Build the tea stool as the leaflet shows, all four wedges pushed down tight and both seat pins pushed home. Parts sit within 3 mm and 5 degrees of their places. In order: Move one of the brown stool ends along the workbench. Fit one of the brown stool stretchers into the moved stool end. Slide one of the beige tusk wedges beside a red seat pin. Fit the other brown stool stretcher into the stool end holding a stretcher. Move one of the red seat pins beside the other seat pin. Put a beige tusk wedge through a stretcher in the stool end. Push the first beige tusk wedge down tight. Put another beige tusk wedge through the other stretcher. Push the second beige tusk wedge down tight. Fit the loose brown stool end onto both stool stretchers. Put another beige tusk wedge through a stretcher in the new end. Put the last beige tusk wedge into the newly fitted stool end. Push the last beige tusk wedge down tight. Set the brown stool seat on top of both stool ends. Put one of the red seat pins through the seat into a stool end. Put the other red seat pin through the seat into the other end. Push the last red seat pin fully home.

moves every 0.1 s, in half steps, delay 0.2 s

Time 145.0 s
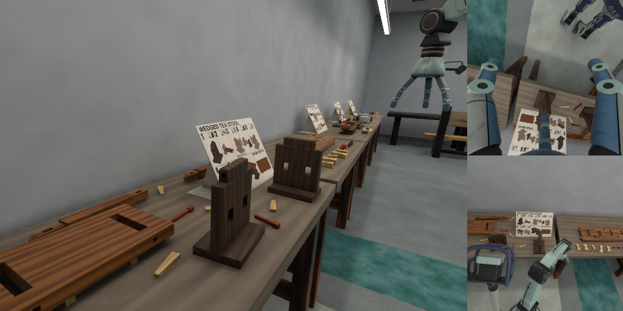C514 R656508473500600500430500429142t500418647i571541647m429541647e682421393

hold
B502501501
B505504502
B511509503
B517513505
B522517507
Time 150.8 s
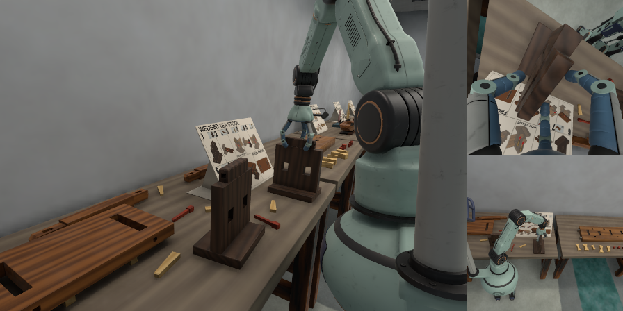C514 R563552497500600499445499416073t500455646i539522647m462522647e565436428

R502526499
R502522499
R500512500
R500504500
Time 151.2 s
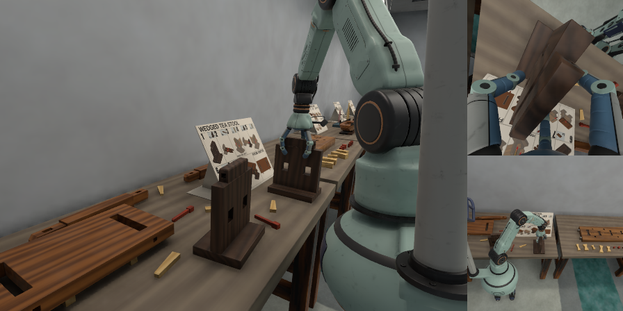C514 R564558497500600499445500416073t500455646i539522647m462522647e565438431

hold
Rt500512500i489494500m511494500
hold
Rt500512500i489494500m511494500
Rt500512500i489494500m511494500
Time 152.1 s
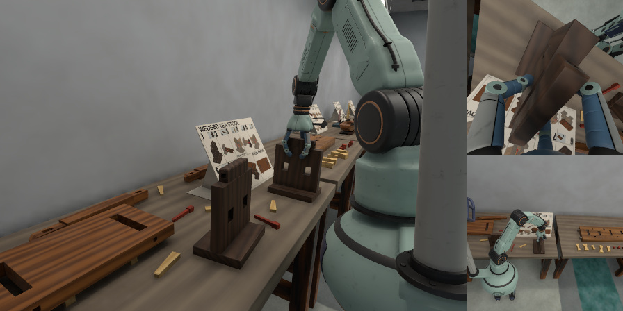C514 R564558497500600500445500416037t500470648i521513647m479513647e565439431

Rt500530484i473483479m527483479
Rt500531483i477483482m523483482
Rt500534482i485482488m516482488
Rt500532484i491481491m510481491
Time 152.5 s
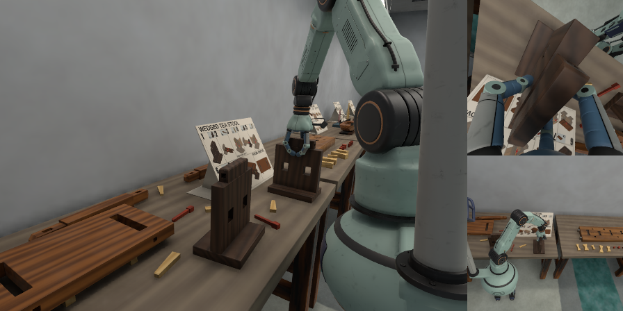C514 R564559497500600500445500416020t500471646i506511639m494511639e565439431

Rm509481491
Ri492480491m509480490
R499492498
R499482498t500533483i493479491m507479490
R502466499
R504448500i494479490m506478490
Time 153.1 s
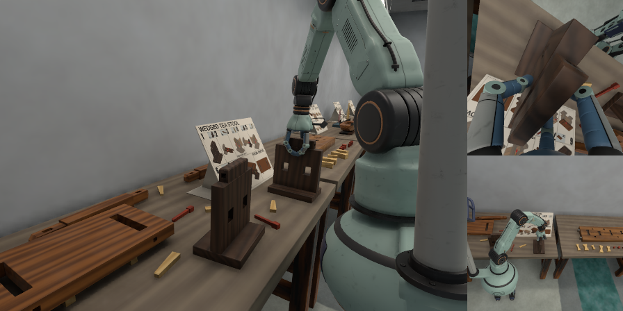C514 R563558496500600499445499416019t500470647i506510641m494510641e565438431

R504438500
R503450501500500500500t500534482i496478491m505478491
R501468502
Ri497478491m503477491
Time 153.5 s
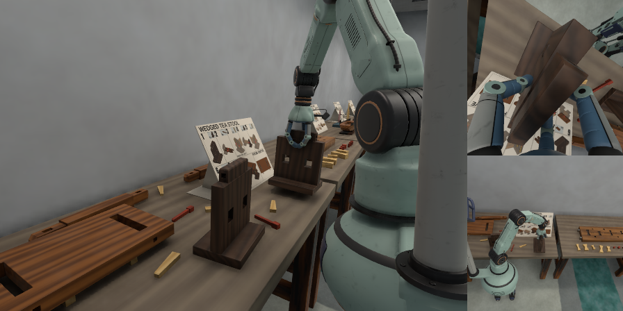C514 R564548497500600499445499416019t500470647i506510641m493510641e566435426

R500490500
Rt500535481i499477491m502477491
Ri499477492m501477492
R506494513
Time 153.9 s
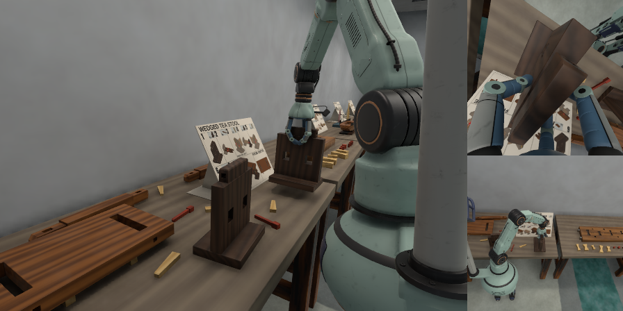C514 R564547497499600499445499416019t500470647i507509641m493509642e566435426

R518496539
R532496565
R546494582502498499500
R553500585502496499500
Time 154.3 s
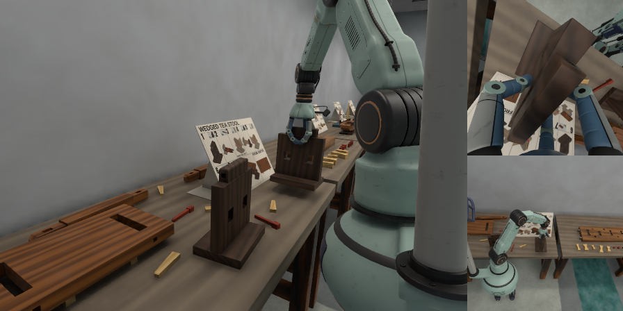C514 R568548505499600498445498416019t500470647i507509642m493509642e568439432

R556508578
R545518559
R529528534
R510528512
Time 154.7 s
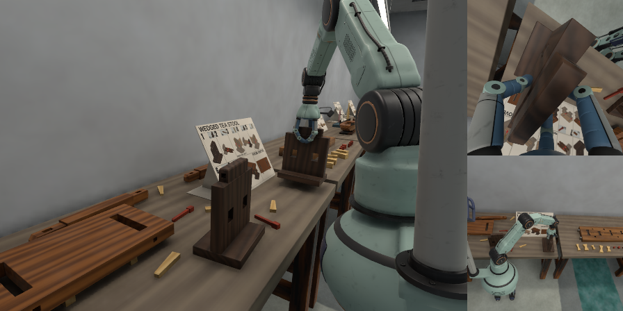C514 R578550520499600498447498415020t500470647i507509642m493509642e572447442

R501522502
R497510499
Rt500536480i500477492m501477492
hold
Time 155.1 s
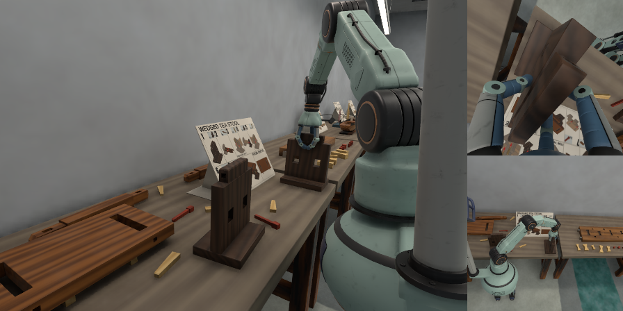C514 R581558524500600499447499415020t500470647i507509642m493509642e574454448

hold
R501502497t500520492i497492496m503491496
Rt500500501i499500500m501500500
R501500497500498500500t500498500i502501500m498501500
Rt500496500i504502501m496502501
Rt500491499i518507502m483507502
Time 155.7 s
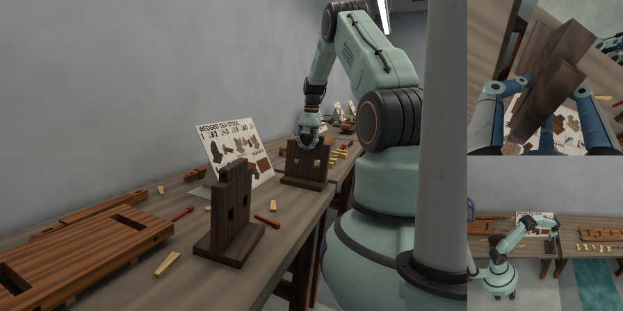C514 R581558524500600499447499415022t500468647i507510642m493510642e574454448

Rt500480499i532514503m469513503
Rt500485499i526511503m474511503
Rt500495500m483507502
Rt500504500i506502501
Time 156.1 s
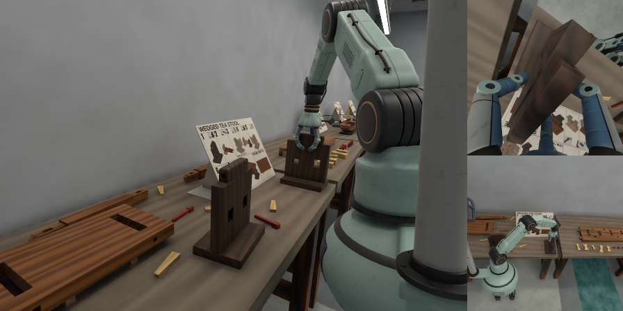C514 R581558523500600499447499415047t500458647i522516644m479516644e574454448

hold
Rm498500500
hold
Ri501500500
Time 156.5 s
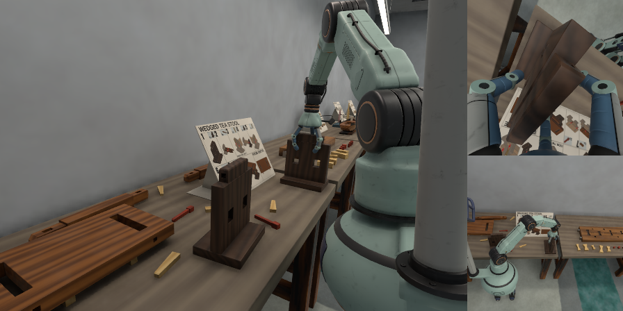C514 R581558523500600499447499415073t500455647i538523646m462522646e574454448

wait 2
R501472502
R502442503
R500420500500502500500
R492414495500504500500
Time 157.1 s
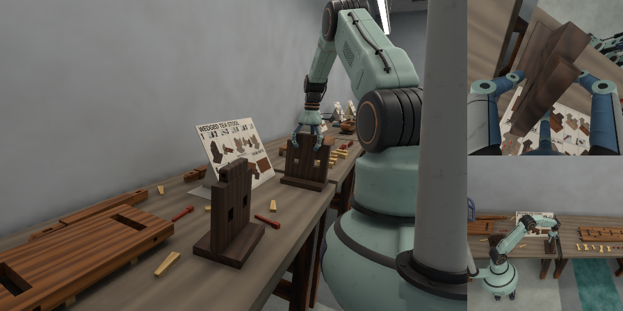C514 R581552524500600499447499415074t500455647i539523646m461522646e575451446

R466426481500510500500
R437442465500518500500
R412456457500522500500
R402468459499522498500
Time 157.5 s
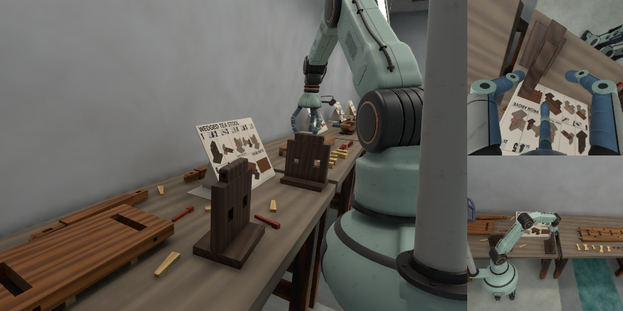C514 R574536520500600500441500420074t500455647i539523646m461522646e571443438

R400480460499522498500
R398488461500520500500
R397490462501518502500
R392492463500518500500
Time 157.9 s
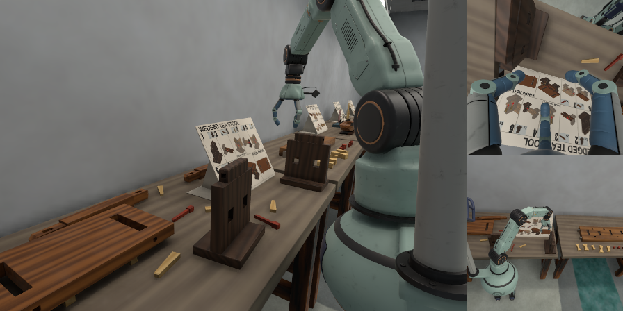C514 R554531512501600500429501429074t500455647i539523646m461522646e564439431

R392494463500518500500
R396494460501518502500
R399494454501518502500
R401494447501518502500
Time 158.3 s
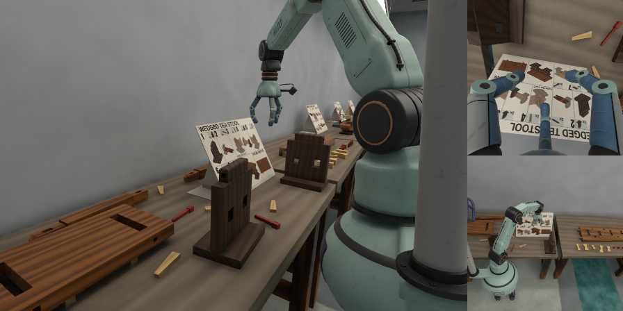C514 R528529502501600501419502441074t500455647i539523646m461522646e554436424

R402494444501518502500
R404492443502518503500
R409492440502518503500
R414490437502520503500
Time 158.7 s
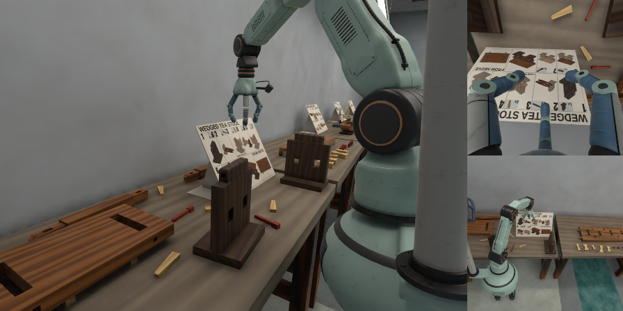C514 R506527490501600503412502453074t500455647i539523646m461522646e547435417

R412494438500520504500
R411500441500520504500
R406510444500524504500
R404516448502526506500
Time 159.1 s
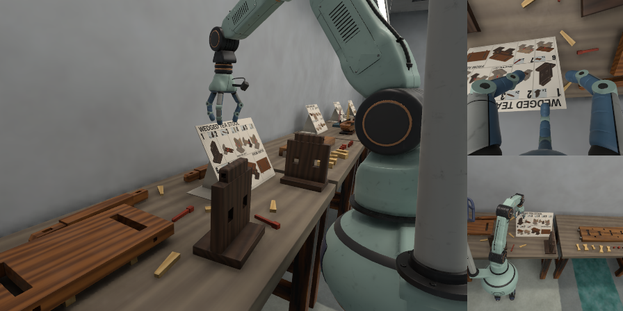C514 R487526477500600505405501468074t500455647i539523646m461522646e541435412

R401528457500526507500
R400538467500526507500
R402544473500526507500
R401548476500528507500
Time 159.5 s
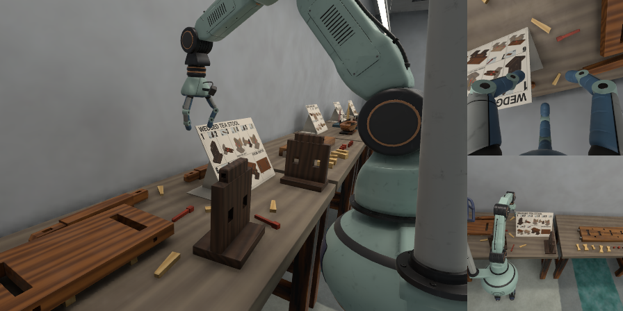C514 R465532467497600506401498487074t500455647i539523646m461522646e530440411

R404552477501528509500
R408556476501526509500
R415556472498526508500
R419558467498526508500t500499500i502501500m499501500
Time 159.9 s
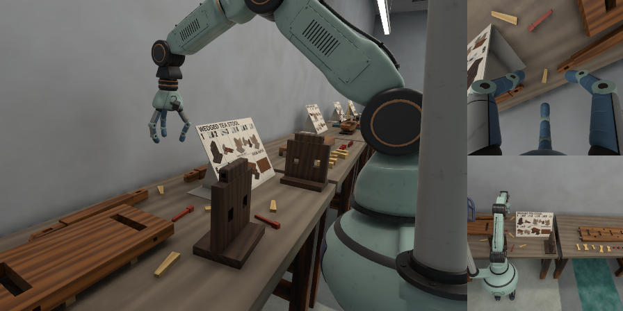C514 R443543462494600507401493509074t500455647i539523646m461522646e517452413

R421562463498524508500
R422568460498524508500
R422574465498524508500
R425576472498522508500m499500500
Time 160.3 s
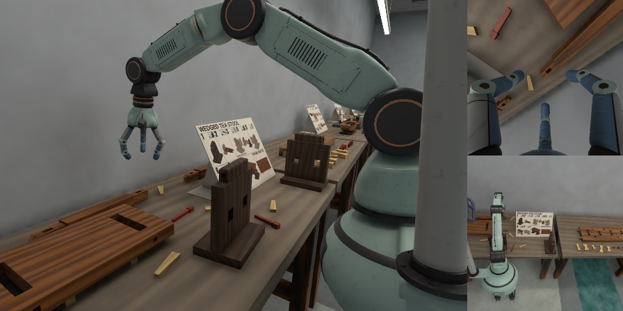C514 R426557453490599507405489528076t500454647i540523646m460523646e505466412

R434576476497520507500
R445572478497516507500
R462556482499512506500
R477536486499508506500
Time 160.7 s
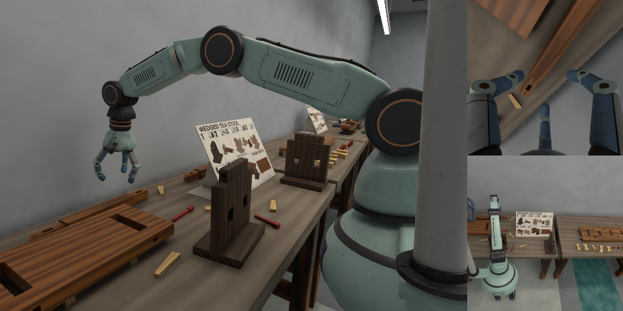C514 R411573447487599507411485542077t500454647i541524646m460523646e495486410

R490516495
hold
hold
hold
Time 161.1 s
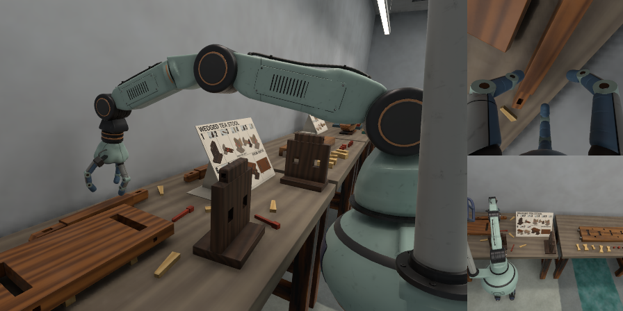C514 R408578445485599507413484546077t500454647i541524646m460523646e494491409

R502526499
R503550498
R501554497
R497546499
